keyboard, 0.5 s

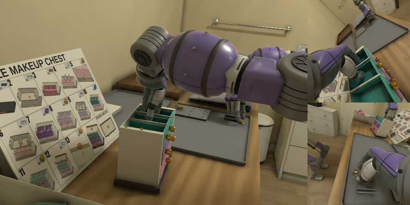R 366 396 1086, 26 95 -17, -57 0 -82, 16, tips 15 25 124, 15 68 126, 6 43 74, -10 41 66. L 18 289 735, -12 99 3, -22 0 -98, 24, tips 15 -27 124, 21 -66 125, 4 -66 125, -13 -67 122. Base. Camera 426, 3 32 95, 100 -9 0

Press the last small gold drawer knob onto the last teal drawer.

R> a1 f3 s1 q2 x1
